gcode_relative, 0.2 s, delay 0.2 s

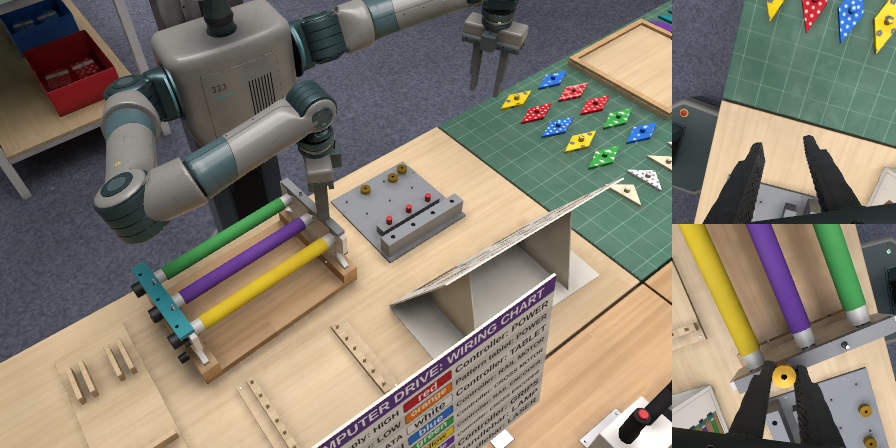R 503 1 1032, 0 0 -100, -93 38 0, 24. L 397 499 1059, 0 0 -100, 87 50 0, 45. Base. Camera 1224 -318 1902, -58 28 -76, 49 87 -6

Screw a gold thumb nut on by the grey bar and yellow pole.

T1 G91 G1 X0.5 Y0.4 Z-0.8 A0.0 B0.0 C0.0 S18.8
